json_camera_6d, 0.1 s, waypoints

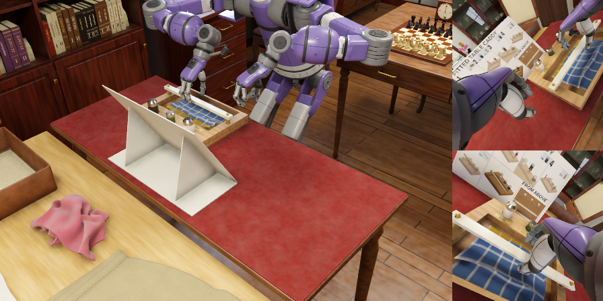R -114 -203 1722, 5 81 59, -71 44 -55, 53, tips 15 13 125, 24 81 126, 7 81 125, -10 40 66. L 75 -165 1547, 5 81 59, 94 -23 24, 28, tips 15 -25 124, 23 -68 125, 7 -68 125, -10 -40 66. Base. Camera 935, -5 -81 -59
{"right": {"position": [-0.114, -0.203, 1.722], "rotation": [0.706, 0.387, -0.594, -0.707, 0.445, -0.550], "gripper": 0.053, "thumb": [0.015, 0.013, 0.125], "index": [0.024, 0.081, 0.126], "middle": [0.007, 0.081, 0.125], "ring": [-0.010, 0.040, 0.066]}, "left": {"position": [0.075, -0.165, 1.547], "rotation": [-0.327, -0.544, 0.773, 0.944, -0.232, 0.236], "gripper": 0.028, "thumb": [0.015, -0.025, 0.124], "index": [0.023, -0.068, 0.125], "middle": [0.007, -0.068, 0.125], "ring": [-0.010, -0.040, 0.066]}, "base": [0.000, 0.000, 0.000]}

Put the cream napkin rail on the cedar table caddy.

{"right": {"position": [-0.103, -0.260, 1.696], "rotation": [0.706, 0.389, -0.592, -0.707, 0.443, -0.552], "gripper": 0.059, "thumb": [0.015, 0.010, 0.125], "index": [0.024, 0.085, 0.126], "middle": [0.007, 0.084, 0.125], "ring": [-0.010, 0.040, 0.065]}, "left": {"position": [0.075, -0.165, 1.547], "rotation": [-0.323, -0.547, 0.772, 0.945, -0.224, 0.237], "gripper": 0.027, "thumb": [0.015, -0.025, 0.124], "index": [0.024, -0.068, 0.125], "middle": [0.007, -0.068, 0.125], "ring": [-0.010, -0.041, 0.065]}, "base": [0.000, -0.001, -0.001]}
